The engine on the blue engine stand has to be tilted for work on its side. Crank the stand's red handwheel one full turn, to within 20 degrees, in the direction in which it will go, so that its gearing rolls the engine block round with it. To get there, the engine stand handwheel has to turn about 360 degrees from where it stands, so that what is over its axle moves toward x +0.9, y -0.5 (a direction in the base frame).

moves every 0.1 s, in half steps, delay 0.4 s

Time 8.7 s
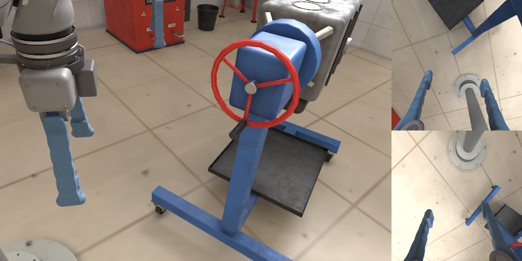C538 R462578329500600500480500598124e430515251 L475582471500600500520500402124e399533500

hold
R511504509499492496500
R525512522498478492492
R547524540496456487500
R564534556492436481482
R575540563489420478500
R578540567487412477491
R573536564485410477500e520564567
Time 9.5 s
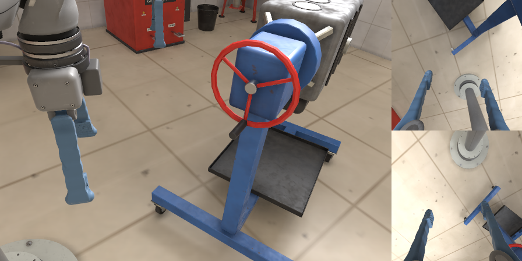C538 R464579331502600499473501596120e431516253 L475582471500600500520500402124e399533500

R569534559483408478492e514564561
R564532556481408477500
R561530553481408477493
R559528552480410475500
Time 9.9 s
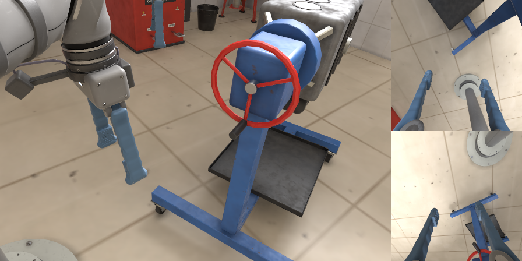C538 R477586341514599497435511575097e436523263 L475582471500600500520500402124e399533500

R556526548480410475494
R555526546479410473500
R553524545477412471496
R550524544476412469500
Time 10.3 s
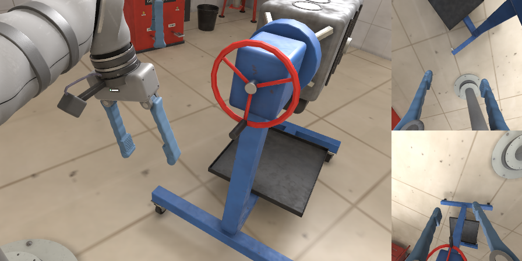C538 R487591350527596498408526530082e439533273 L475582471500600500520500402124e399533500

R548522544476412467500
R548522544477414465500
R548522542477414463500
R546520543476414461500
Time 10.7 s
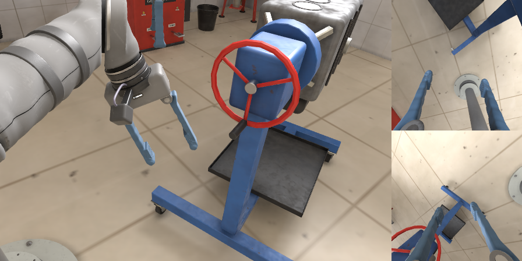C538 R496595358540591503411540479072e438540278 L475582471500600500520500402124e399533500

R545518541476416459500
R543518541476416455500
R543518540478418452500
R541520540477420450500
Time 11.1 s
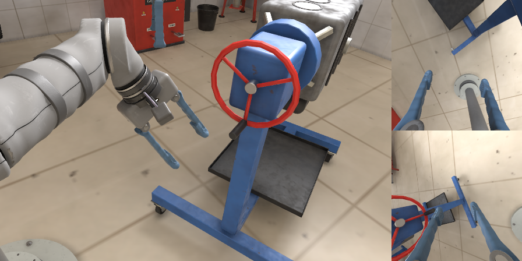C538 R504599365552584515441548435072e437544279 L475582471500600500520500402124e399533500

R540518538479420450500
R538518539480422447500
R538516539484422444500
R538514539485424442500
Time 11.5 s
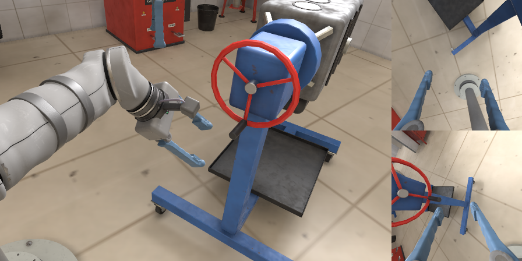C538 R512602372561573531490545411072e436546278 L475582471500600500520500402124e399533500

R537514539488426439500
R533514536491432442500
R527512529495440447500
R521508523498454457500
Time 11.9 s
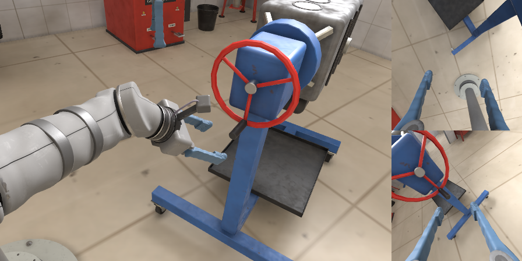C538 R518605379563559551542530414072e436545276 L475582471500600500520500402124e399533500

R515506514499468467500
R507504510500480479500
hold
hold
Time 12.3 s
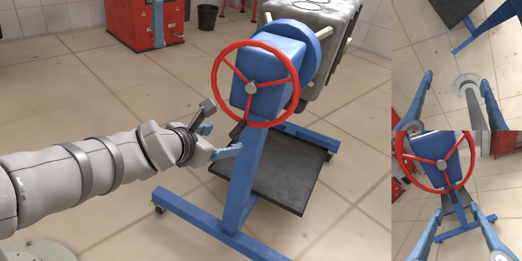C538 R524607385556543571576506436072e437544281 L475582471500600500520500402124e399533500

hold
hold
R507508510500500500483
R515516523498500501500
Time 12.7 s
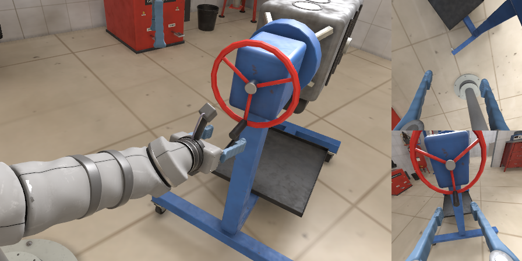C538 R525608386552537577584497445072e437547284 L476582471500600500520500402124e399533500

R523524537
R531526543496500499500
R533524549
R534518551
R529512543498500499500
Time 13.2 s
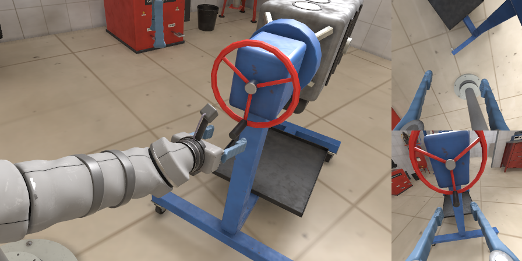C538 R526609387552536577584497445072e437548287 L475582471500600500520500402124e399533500

R523506535
R514500521
hold
R503500503
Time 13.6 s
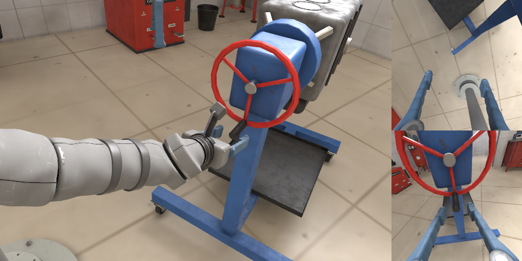C538 R532613396551538577584496446055e438549303 L475582471500600500520500402124e399533500

R502500501500502500460
R501500502500502500460
R500500500500500500460
hold
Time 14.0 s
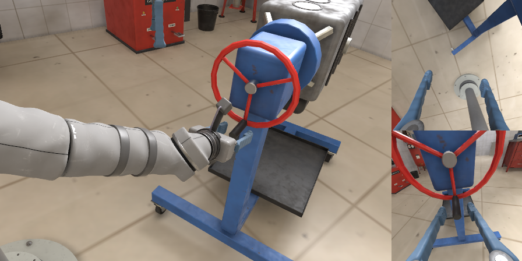C538 R534614400551538577584495446055e437549313 L475582471500600500520500402124e399533500

R500500500500500500460
R500500500500500500466
hold
hold
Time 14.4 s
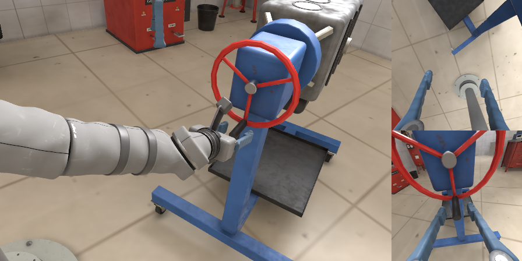C538 R535614400552538576584495446054e437549313 L475582471500600500520500402124e399533500

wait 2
R493500504507500508500
R481498512514500519500
R463496523525500536500
R444490535536500550500
R424480547548500563500
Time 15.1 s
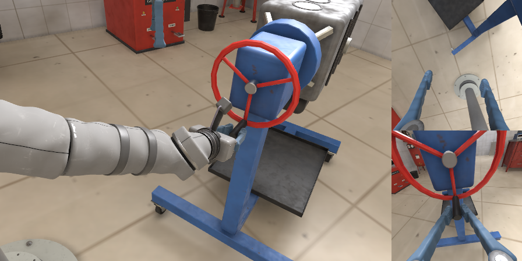C538 R534614400552538577584495446021e437549313 L475582471500600500520500402124e399533500

R415468552554500572500
R417452551556500577500
R422440548557500581500e510480478
R431426543557500581500
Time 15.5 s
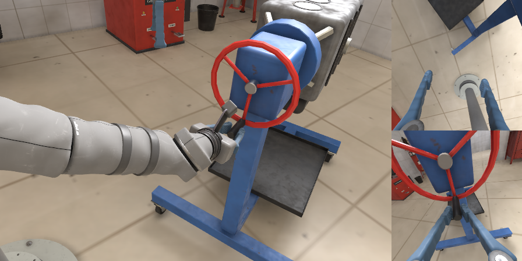C538 R532614402547537580583514445021e438549313 L476583470500600500520500402124e399533500

R440416538557500581500
R451406531558500583500
R462400526558498583500
R474394518558498583500
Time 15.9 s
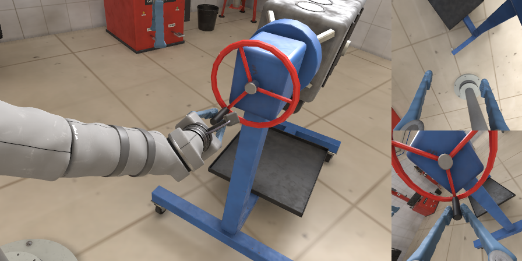C538 R521608409534528590565562456021e439547310 L476582471500600500520500402124e399533500

R486390510560498583500e508482491
R499382502560498583500
R513382494560498583500
R525388486557496581500
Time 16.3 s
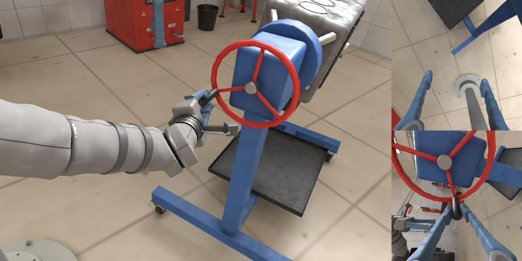C538 R513597414525513596526594480021e440545307 L476583471500600500520500402124e399533500

R538398481557496581500
R548406473559498581500
R559414466559500581500
R568424461559500581500
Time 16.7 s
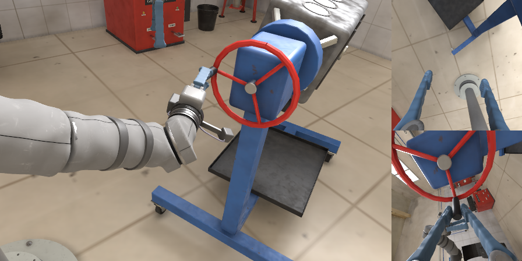C538 R511583415523496597484598508021e441542305 L476582471500600500520500402124e399533500

R577434457559502579500e497504518
R583446451559502579500e497506520
R589460449557504579500e497506520
R594474445557504579500e495510518
